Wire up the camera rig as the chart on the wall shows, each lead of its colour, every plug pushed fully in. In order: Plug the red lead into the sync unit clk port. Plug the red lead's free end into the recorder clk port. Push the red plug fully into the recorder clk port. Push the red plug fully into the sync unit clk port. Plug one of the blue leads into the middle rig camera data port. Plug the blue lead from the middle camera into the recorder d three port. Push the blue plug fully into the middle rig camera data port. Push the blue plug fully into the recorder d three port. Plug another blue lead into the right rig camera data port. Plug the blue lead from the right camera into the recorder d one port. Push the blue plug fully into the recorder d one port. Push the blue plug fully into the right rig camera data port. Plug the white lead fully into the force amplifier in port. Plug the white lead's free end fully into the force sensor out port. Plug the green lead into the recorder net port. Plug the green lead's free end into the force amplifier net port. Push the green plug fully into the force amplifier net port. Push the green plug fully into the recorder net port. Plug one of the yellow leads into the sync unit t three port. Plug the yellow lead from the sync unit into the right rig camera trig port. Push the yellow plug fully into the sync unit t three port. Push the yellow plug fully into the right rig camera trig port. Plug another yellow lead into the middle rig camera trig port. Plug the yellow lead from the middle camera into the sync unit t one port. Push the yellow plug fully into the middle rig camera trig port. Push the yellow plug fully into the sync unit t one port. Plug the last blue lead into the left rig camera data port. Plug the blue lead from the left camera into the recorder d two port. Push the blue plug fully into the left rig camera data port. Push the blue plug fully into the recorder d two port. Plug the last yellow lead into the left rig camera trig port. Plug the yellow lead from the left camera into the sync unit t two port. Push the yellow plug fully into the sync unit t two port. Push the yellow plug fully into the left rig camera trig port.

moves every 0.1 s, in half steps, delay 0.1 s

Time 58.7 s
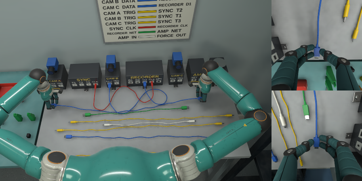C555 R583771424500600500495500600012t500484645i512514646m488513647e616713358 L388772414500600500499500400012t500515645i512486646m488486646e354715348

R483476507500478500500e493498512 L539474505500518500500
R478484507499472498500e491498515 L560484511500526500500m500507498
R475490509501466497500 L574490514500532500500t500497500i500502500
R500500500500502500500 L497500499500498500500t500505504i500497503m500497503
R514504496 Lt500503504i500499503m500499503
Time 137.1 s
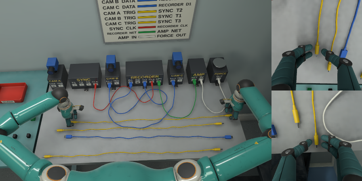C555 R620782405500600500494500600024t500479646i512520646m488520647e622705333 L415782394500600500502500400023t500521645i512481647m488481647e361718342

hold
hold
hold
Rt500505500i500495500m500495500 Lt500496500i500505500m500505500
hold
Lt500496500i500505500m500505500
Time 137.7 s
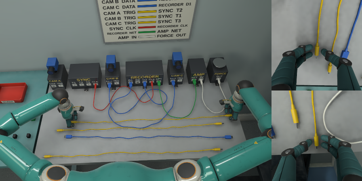C555 R620783405500600500495500600020t500480645i512518646m488518647e622705333 L415783394500600500502500400019t500519645i512483647m488483647e361719343

Rt500505500i500495500m500495500 Lt500496500i500505500m500505500
Rt500505500i500495500m500495500 Lt500496500i500505500m500505500
Ri500495500m500495500 Lt500496500i500505500m500505500
Rt500505500i500495500m500495500 Lt500496500i500505500m500505500
Rt500499500i500498500m500499500 Lt500499499i500502499m500501499
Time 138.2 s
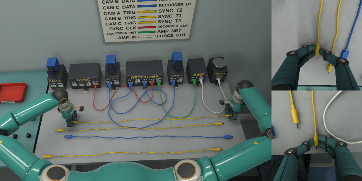C555 R620783405500600500495500600009t500485646i512511647m488511647e622705333 L415783394500600500502500400008t500514646i512489647m488489647e361719343

Rt500504498i500498499m500498499 Lt500495498i500504498m500504498
R500508500t500508496i500495497m500495497 Lt500490496i500507497m500507497
Rt500512495i500493497m500493497 Lt500489495i500507497m500508497
Li500508497m500508497
Lt500490496
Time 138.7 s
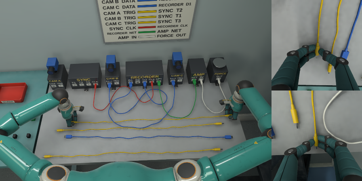C555 R620783405500600500495500600006t500487645i512510646m488510646e622705333 L414783394500600500502500400006t500513645i512490647m488490646e361719343

Rt500509497
hold
hold
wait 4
R500498500 L501494502
R500486500 L501482502
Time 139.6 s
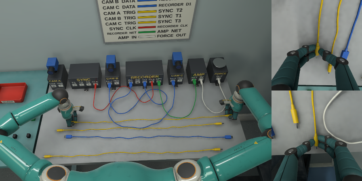C555 R620783405500600500495500600006t500487645i512510646m488510646e622705333 L415783394500600500502500400006t500513645i512490647m488490646e361719343

R498470501 L503468501
R494458499 L505458497
R492458498 L505458497
R493466500 L506466498
R496480501 L504480499
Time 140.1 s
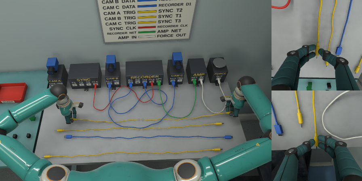C555 R619774405500600500494500600006t500487645i512510646m488510646e622704331 L416773394500600500502500400006t500513645i512490647m488490646e361716343

R498490501 L503492501
L500498500
hold
hold
R493484504500496500500 L503488505500506500500
R487470509500490500500 L505478511500512500500
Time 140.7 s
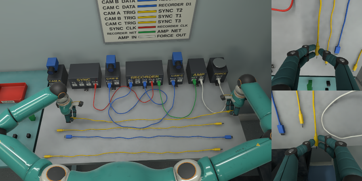C555 R619772405500600500494500600006t500487645i512510646m488510646e622703331 L416772394500600500502500400006t500513645i512490647m488490646e361715343

R475470516500480500500 L508480519500520500500
R465480523500472500500 L508486523500526500500
R459488529499468498500 L510488529500532500500
R458492530499466498500 L511490531500534500500
R455492530500464500500 L511490531500534500500
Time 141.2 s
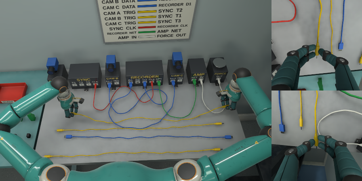C555 R611766410500600500475500597006t500487645i512510646m488510646e620703336 L418767400500600500482500402006t500512645i512490647m488490646e364716348

R452494529500466500500 L508492531500534500500
R452494529500466500500 L508492531501534502500e520496523
R454494528500464500500 L511494531501534502500
R453494526500464500500 L511494531500534500500
R453494526500466500500 L510496529500534500500
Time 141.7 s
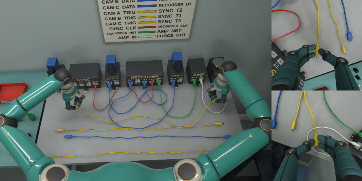C555 R598764418501600500444500583006t500487645i512510646m488510646e616705345 L421765408500600500451500413006t500512645i512490647m488490646e370716354

R454494528500466500500e477496534 L511498528502534499500
R454498528502464499500e478496531 L511498528502534499500
R455500530503464501500 L513498530500534500500
R457502529501466502500 L514500532501534502500
R458502527500466500500 L512502533501534502500
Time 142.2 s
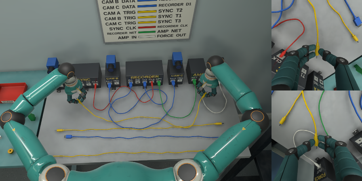C555 R585763425501600501420500560006t500487645i512510646m488510646e610706354 L423764416500600500426500433006t500512645i512490647m488490646e375717360

R457502526500466500500t500509496i500492497m500492497 L511502531500534500500
R457502526500464500500 L513502530500534500500
R458502527502464499500 L513504530500534500500
R457504526502466499500 L513502530502534499500
R456504524500466500500 L513502530502534499500
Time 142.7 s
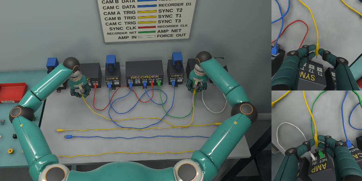C555 R574764433500600501405500530006t500487645i512510646m488510646e603708363 L427764425500600500408500460006t500512645i512490647m488490646e383718366

R454504525500466500500 L511502531501534502500
R455506530502466499500 L511506531501532502500
R461518532502470499500 L509518532500528500500
R470530531501478502500 L506530534500522500500
R482540531500488500500 L502536532
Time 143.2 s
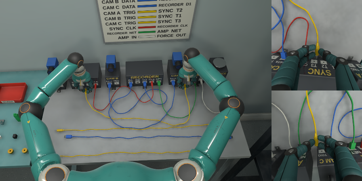C555 R562766440500600502400500499006t500487645i512510646m488510646e593710371 L430766433500600500401500490005t500512645i512490647m488490646e390720371

R491538527 L501536528502504499500
R496528524 L499528524
R499516520 L499516520
R499508513
hold
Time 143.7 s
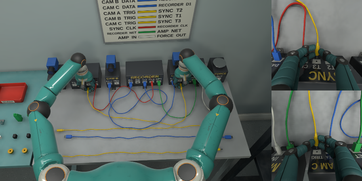C555 R559775447500600501400500494006t500487645i512510646m488510646e586715377 L430774441500600500400500495005t500512645i512490647m488490646e396723374

hold
L500500500
hold
hold
R501500502501502502500 L499502503498500501500
R502500506499502503500 L499502506497498502500
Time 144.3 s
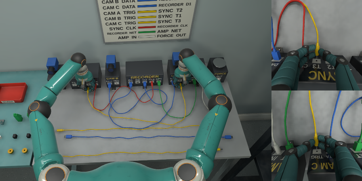C555 R559775448500600502400500494006t500487645i512510646m488510646e585716377 L430775441500600500400500495005t500512645i512490647m488490646e397723374

R501500509e487496509 L500502507
R498498511e486496507 L499502506
R498498508502500499500e492494503 L497500507
R499500506e496498501 L498500508
R499500506504500499500 L500500507
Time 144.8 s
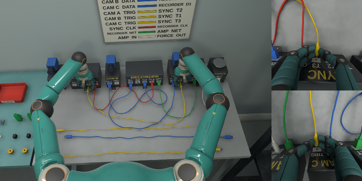C555 R559775450499600502400500495006t500487645i512510646m488510646e583715378 L429775443499600499400499494005t500512645i512490647m488490646e399723375

R499502503506500501500 L501502504
R499500503506500501500 L499500506
R501500504506500501500 L499500506
R499502506504500499500 L500500507
R499502506504500499500 L498500508
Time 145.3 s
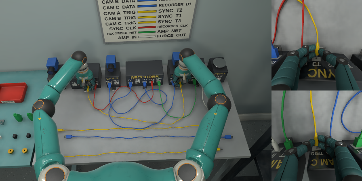C555 R559775451499600506400499495006t500487645i512510646m488510646e585715377 L429775443499600499400499494005t500512645i512490647m488490646e401723376

L498500508
L499500506t500496499i500504499m500504499
R500500500 L500500500m500504499
Li500504499
Lt500496498m500504498
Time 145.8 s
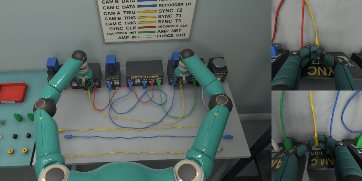C555 R559775451499600508400500495006t500487645i512510646m488510646e586715376 L429775445499600499400499494000t500505643i512496645m488496645e402722376

Lt500495498i500504498
Li500504498
Lm500504499
L502500489500496500500t500498499i500502499m500502499
L505500471500492500500t500506501i500494501m500494501
L506506455502490499500t500513503i500487502m500487502
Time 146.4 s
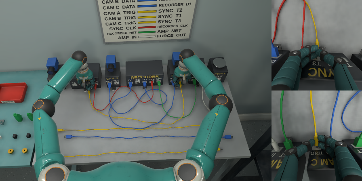C555 R559775451499600508400500495006t500487645i512510646m488510646e586715376 L430775443499600499400499492000t500505643i512496645m488496645e401723376

L506514448502490499500t500514503i500486502m500487502
L505524463499492498500i500490501
L503534483499496498500
L502534496m500498500
L499530498m500498500
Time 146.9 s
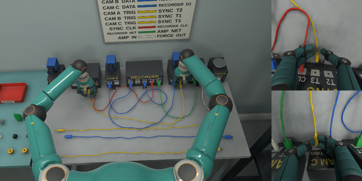C555 R559775451499600508400500495006t500487645i512510646m488510646e586715376 L431780434500600501401500486019t500519646i512482647m488484646e391726371

L499524498t500497499i500502500m500500501
Lt500494499i500505500m500503500
Lt500494500m500504501
Lt500495500i500505500m500504500
Lt500496500i500505500m500504500
